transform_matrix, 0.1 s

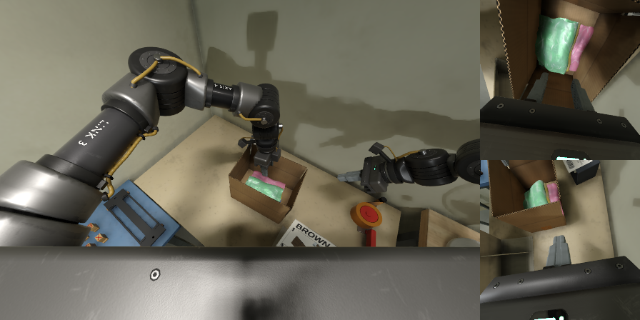R 388 -364 279, 29 50 -82, 87 -50 0, 0. L 445 -108 249, -8 -16 -98, 88 -48 1, 45. Base. Head 0 56. Camera 121 0 786, 56 0 -83, 0 -100 0
right matrix: 0.409 0.865 0.289 0.388 0.706 -0.501 0.500 -0.364 0.578 -0.001 -0.816 0.279; gripper: 0.000
left matrix: 0.474 0.877 -0.080 0.445 0.862 -0.481 -0.163 -0.108 -0.181 0.008 -0.983 0.249; gripper: 0.045
base: 0.000 0.000 0.000
head: 0.001 0.977

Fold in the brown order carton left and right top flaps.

right matrix: 0.409 0.866 0.289 0.388 0.706 -0.501 0.500 -0.364 0.578 0.000 -0.816 0.278
left matrix: 0.289 0.956 -0.055 0.447 0.941 -0.294 -0.165 -0.093 -0.174 -0.004 -0.985 0.289; gripper: 0.082
head: 0.004 0.978
